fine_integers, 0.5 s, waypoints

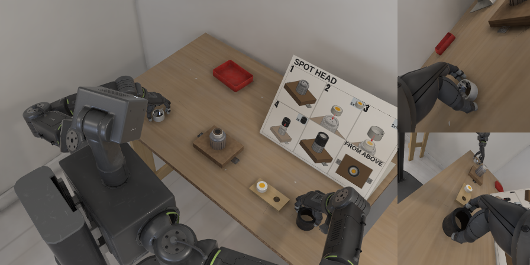R 474 -273 53, 0 0 -100, 0 100 0, 49, tips 12 8 105, 19 70 106, 5 69 105, -8 36 47, -18 35 43. L 389 376 17, 0 0 -100, -100 9 0, 59, tips 13 -3 105, 20 -75 105, 5 -75 105, -8 -34 51, -18 -34 47. Base. Camera -114 -587 1156, 37 53 -76, 78 -62 -5
47441,-27296,5277,18,-31415,-20,4853,1194,821,10461,1887,7008,10561,507,6861,10504,-836,3600,4711,-1817,3501,4250,38891,37560,1660,-21137,23205,23,5948,1277,-294,10459,2000,-7492,10545,546,-7511,10545,-803,-3448,5111,-1836,-3382,4683,0,0,0

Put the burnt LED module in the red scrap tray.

47423,-27303,5298,18,-31414,-33,3335,1294,3042,10159,1781,5931,10470,598,5742,10293,-857,3536,4701,-1786,3504,4240,38890,37555,3098,-21137,23204,21,6041,1283,-288,10458,1995,-7511,10541,542,-7539,10546,-800,-3429,5445,-1817,-3276,5030,-10,-13,-1
